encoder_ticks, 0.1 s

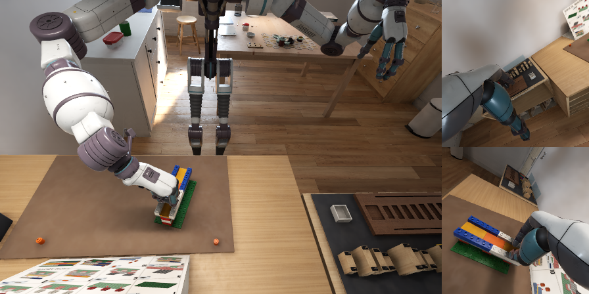R joints 90 40 -89 73 110 -51 -51, 804 -169 123, 1 0 -100, 32 95 0, 1, tips 21 43 153, 24 74 155, 9 54 93. L joints 9 59 45 127 71 -100 14, 453 544 412, 0 0 -100, -100 0 0, 119, tips 21 13 152, 30 -130 154, 6 -130 154. Torso joints 530. Base. Camera 1140 -51 748, -66 9 -74, 6 100 6
3073,2506,1032,2878,3297,1470,1468,1,21,43,153,24,74,155,9,54,93,2145,2725,2556,3493,2854,907,2204,119,21,13,152,30,-130,154,6,-130,154,530,0,0,2048

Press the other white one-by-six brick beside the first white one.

3067,2505,1034,2873,3301,1474,1459,4,21,40,154,24,74,154,9,54,93,2148,2729,2555,3492,2855,908,2207,119,21,13,152,30,-130,154,6,-130,154,529,0,0,2048
